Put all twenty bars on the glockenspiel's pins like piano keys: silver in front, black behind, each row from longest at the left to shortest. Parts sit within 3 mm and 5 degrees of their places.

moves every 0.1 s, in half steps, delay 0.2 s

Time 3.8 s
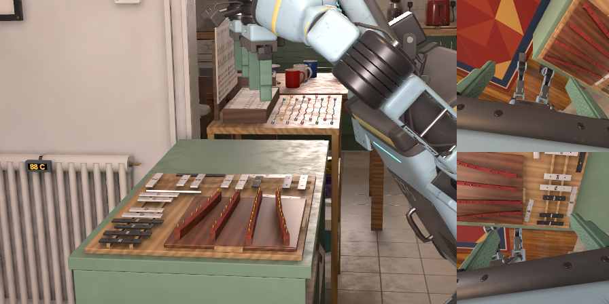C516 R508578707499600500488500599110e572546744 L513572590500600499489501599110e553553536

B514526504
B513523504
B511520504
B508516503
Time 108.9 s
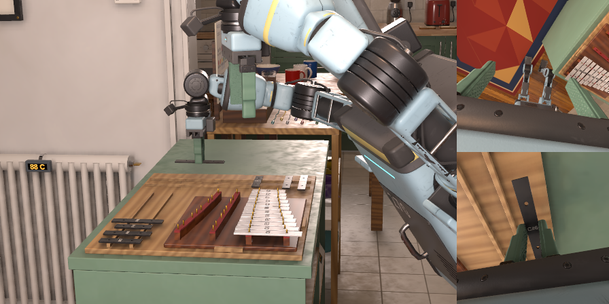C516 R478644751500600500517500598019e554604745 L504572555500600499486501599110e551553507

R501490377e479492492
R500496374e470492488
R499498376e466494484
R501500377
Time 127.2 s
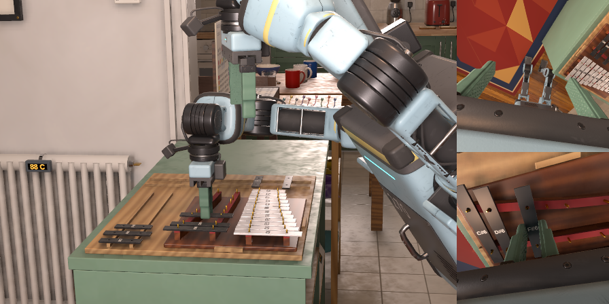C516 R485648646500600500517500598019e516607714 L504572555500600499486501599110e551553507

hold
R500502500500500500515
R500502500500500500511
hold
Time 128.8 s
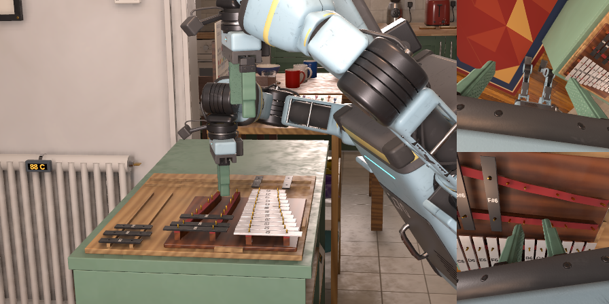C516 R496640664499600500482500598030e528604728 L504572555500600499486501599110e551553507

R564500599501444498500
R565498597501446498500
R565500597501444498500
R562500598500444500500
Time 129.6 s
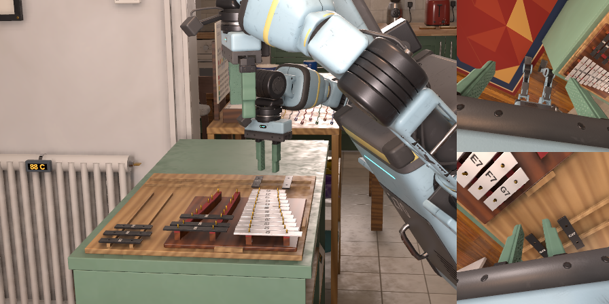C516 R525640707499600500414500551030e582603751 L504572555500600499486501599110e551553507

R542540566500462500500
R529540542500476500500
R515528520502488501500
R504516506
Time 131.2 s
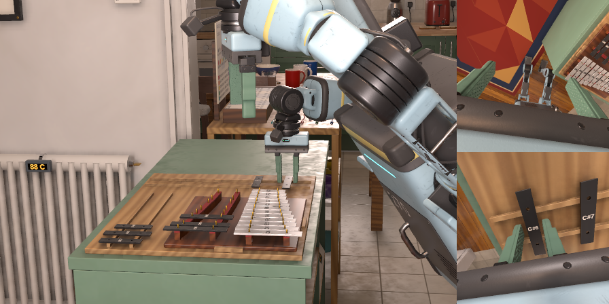C516 R536654725500600500402500518030e610604748 L504572555500600499486501599110e551553507

hold
R500500500500500500470
hold
hold
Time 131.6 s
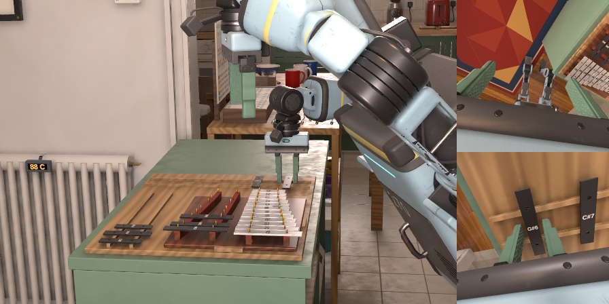C516 R536654725500600500402500518030e610604748 L504572555500600499486501599110e551553507

hold
R500496500
R500478500
R499458497e495506502
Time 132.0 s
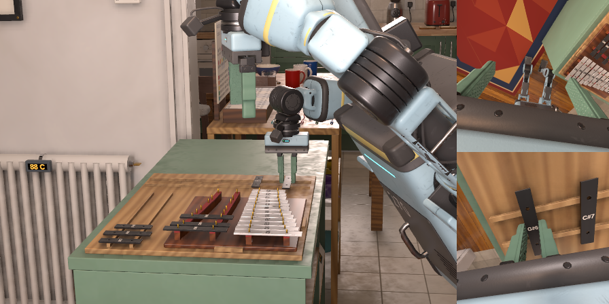C516 R536654725500600500402500518019e610604748 L504572555500600499486501599110e551553507

R493452488500506500500e478504505
R481454475500516500500e460500510
R462462449500532500500e429496515
R448472424500546500500e396498515
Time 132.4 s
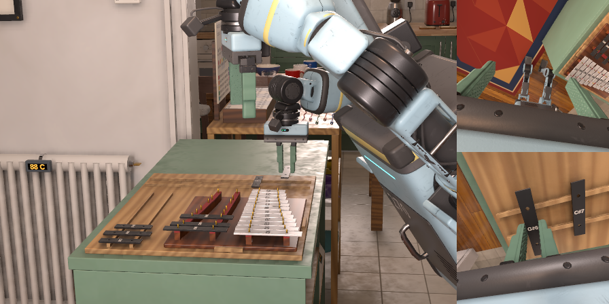C516 R536647724500600500402500520019e608605749 L504572555500600499486501599110e551553507

R436482406500556500500
R431490398500562500500
R430496396500564500500 L500500500
R428498395500566500500
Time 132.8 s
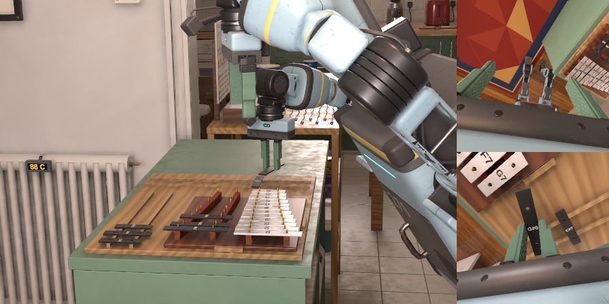C516 R523640706500600500417500555019e586604751 L504572555500600499486501599110e551553507

R429500398499566502500
R428502395499566502500
R428500395499564502500
R430500396499564502500
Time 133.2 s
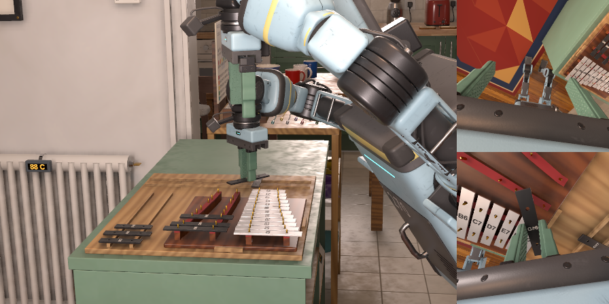C516 R507639683500600501453500588019e554604745 L503572555500600499486501599110e551553507

R432502401499562502500e405494421
R437508410499558502500
R453516431499544502500
R470522457499528502500
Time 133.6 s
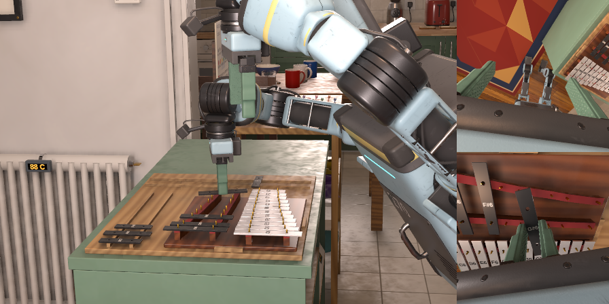C516 R492640661501600500499500600019e529605728 L503572555500600499486501599110e551553507

R484518482499514502500
R494512495
R498506499500502500500
hold
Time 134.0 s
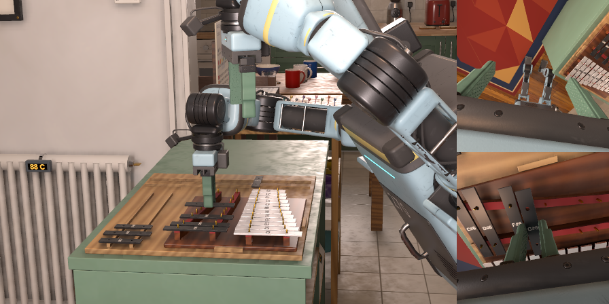C516 R486644652500600500517500599019e520606719 L503572555500600499486501599110e551553507

hold
hold
R502500501
R502502501
R502506501
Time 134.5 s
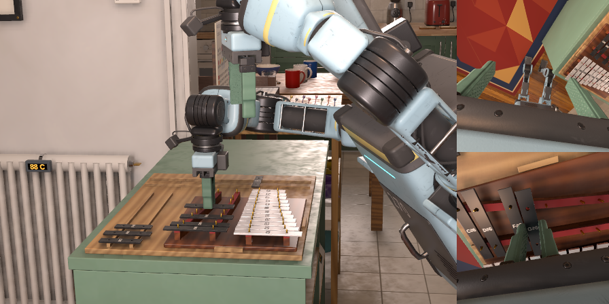C516 R486644652500600500518500598019e520606719 L504572555500600499486501599110e551553507

R502508501
R500510500
R500508500
R500508500
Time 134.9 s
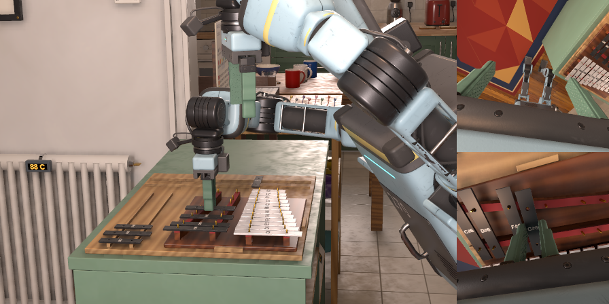C516 R486646652500600500518500598019e520607719 L504572555500600499486501599110e551553507

R500508500
hold
hold
hold
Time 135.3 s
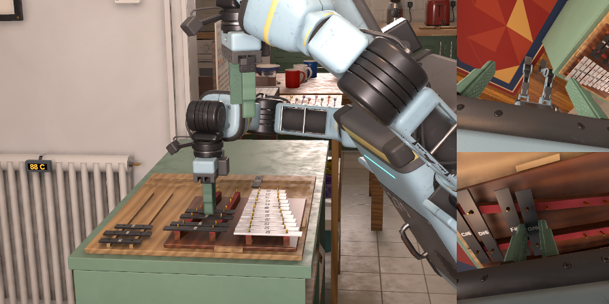C516 R486648652500600500518500598019e520608719 L504572555500600499486501599110e551553507

R500500500500500500515
R500500500500500500511
hold
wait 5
R500492500
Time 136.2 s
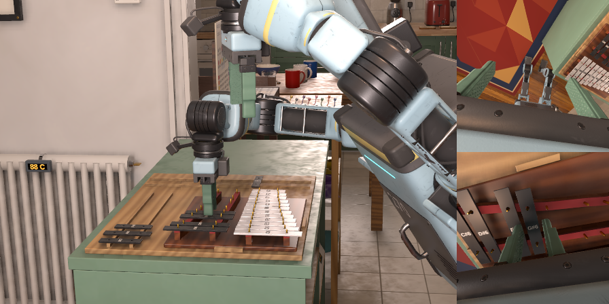C516 R486648652500600500518500598030e520608719 L504572555500600499486501599110e551553507

R500474500
R493464497
R481466493
R456474486
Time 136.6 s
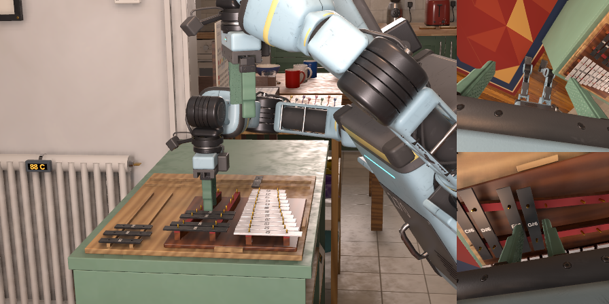C516 R486644652500600500518500598030e520607719 L504572555500600499486501599110e551553507

R424484477
R400492468e459486432
R387498464e458484420
R384508465e459490410
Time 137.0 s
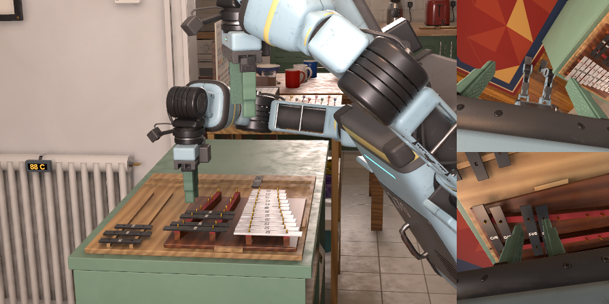C516 R477639649500600500518500598030e515605712 L504572555500600499486501599110e551553507

R390522465e465498406
R407532471e471502411
R431546478e483510432
R455546487
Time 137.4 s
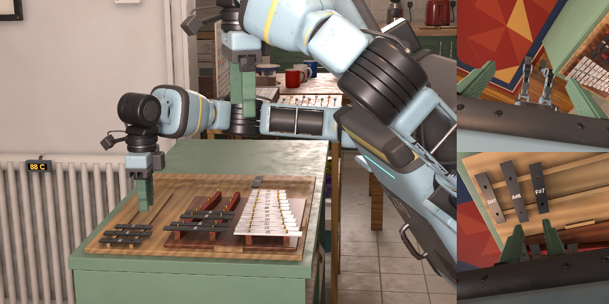C516 R449642641501600500518500598030e507602692 L504572555500600499486501599110e551553507

R478532494
R494516499
R499506502
hold
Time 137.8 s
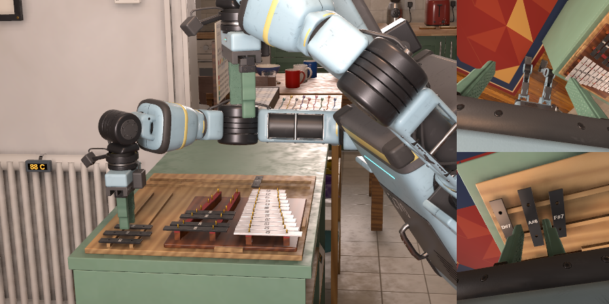C516 R441649638500600500518500598030e504605681 L503572555500600499486501599110e551553507

hold
R500508500
R498516499
R498520499
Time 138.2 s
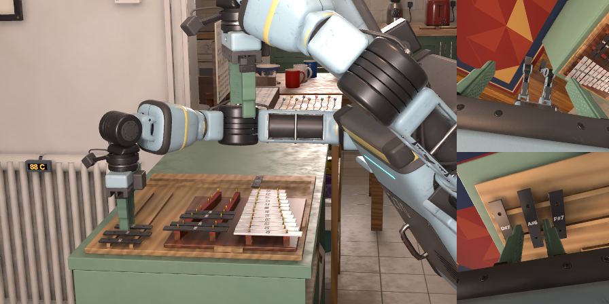C516 R441650638500600500518500598030e504605682 L504572555500600499486501599110e551553507

R500518500
R500510500
R500504500
hold
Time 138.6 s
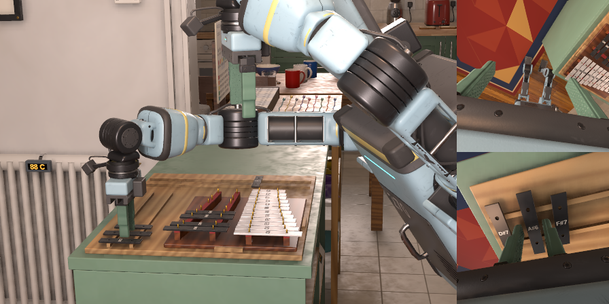C516 R441654638500600500518500598030e504607682 L504572555500600499486501599110e551553507

hold
R500500500500498500470
hold
R500500500500500500500
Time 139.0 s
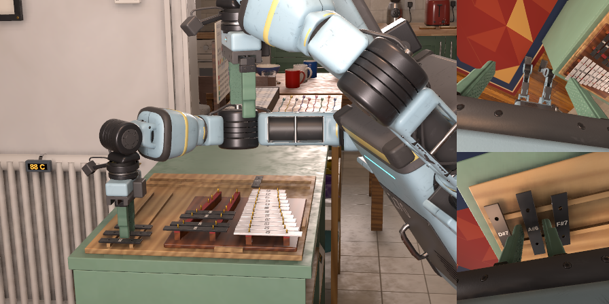C516 R441654638500600500517500598030e504607682 L504572555500600499486501599110e551553507

hold
R500496500
R500476500
R502456501
R511450505
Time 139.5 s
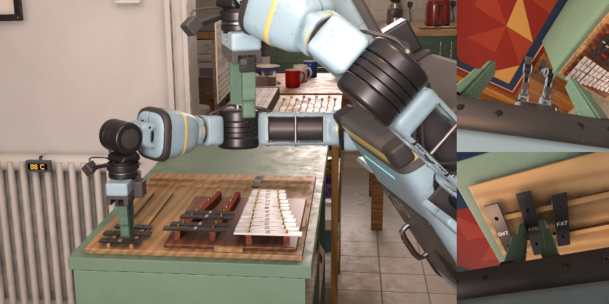C516 R441654638500600500517500599019e504607682 L504572555500600499486501599110e551553507

R524454509
R548462521
R571470532e523494582
R588480539e529498589
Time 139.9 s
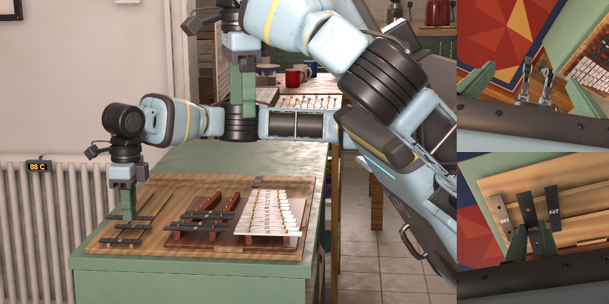C516 R444644639500600500517500599019e504603685 L504572555500600499486501599110e551553507

R596490541e537504591
R597498542
R597500542
R596504541
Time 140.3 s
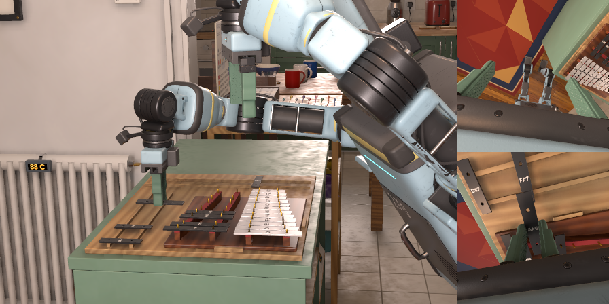C516 R462639647499600500517500599019e511603704 L504572555500600499486501599110e551553507

R588508538
R566516529
R544524519
R521520508
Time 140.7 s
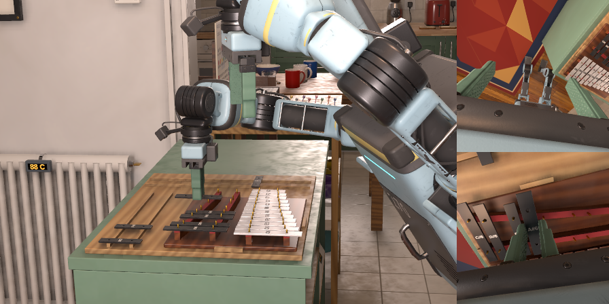C516 R480640655499600500517500599019e521605720 L504572555500600499486501599110e551553507

R505512503
R502506501
hold
R500500500
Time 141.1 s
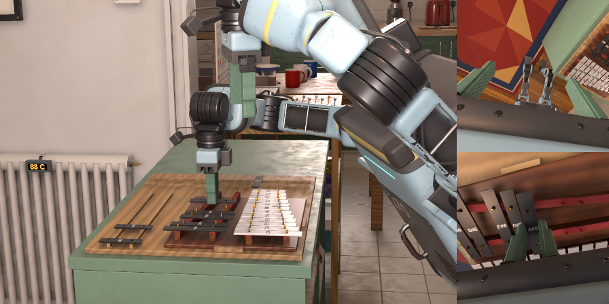C516 R488644658500600500517500599019e524607724 L504572555500600499486501599110e551553507

hold
hold
R501502498e500494500
R501506498
R500506500
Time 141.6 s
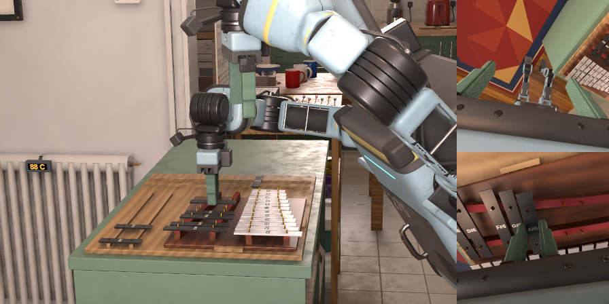C516 R488644658500600500517500599019e524607724 L504572555500600499486501599110e551553507

R500508500
R500508500
R500508500
R500508500
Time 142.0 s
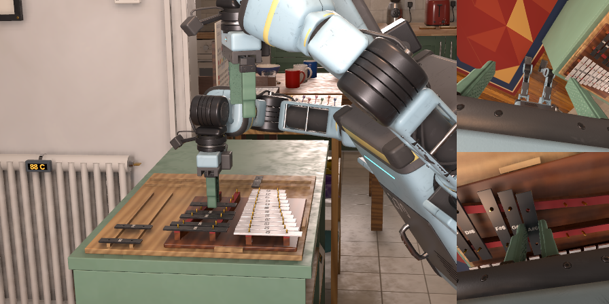C516 R488646658500600500517500599019e524607724 L504572555500600499486501599110e551553507

R500506500
R500504500
hold
hold
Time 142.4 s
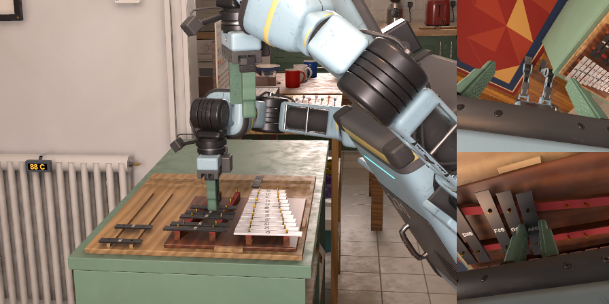C516 R488648658500600500517500599019e525608724 L504572555500600499486501599110e551553507

R500500500500502500514
R500500500500502500511
R500500500500500500500
hold
R500498500
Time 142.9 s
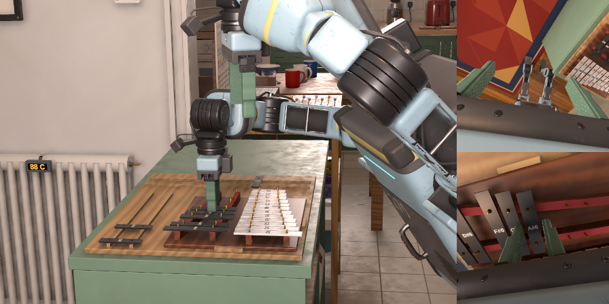C516 R488648658500600500518500598030e525608724 L504572555500600499486501599110e551553507

R500482500
R501468503500498500500
R504464511500492500500
R509468524500486500500
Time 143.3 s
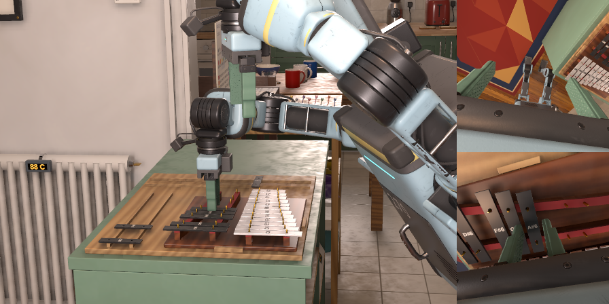C516 R488646658500600500518500598030e525608724 L504572555500600499486501599110e551553507

R521478550500470500500
R529486574500452500500
R537494591500442500500
R540498599501438498500
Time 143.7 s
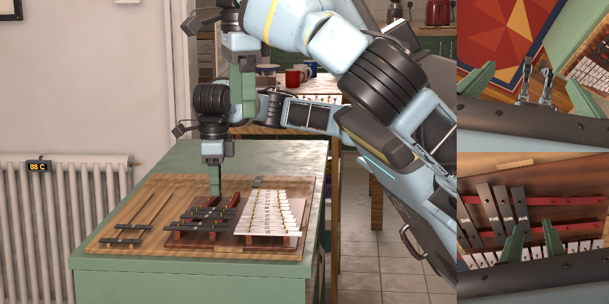C516 R491640664500600500504500600030e528605728 L503572555500600499486501599110e551553507

R541500599501436498500
R540500599500436500500
R539500600501436498500
R540500601501436498500
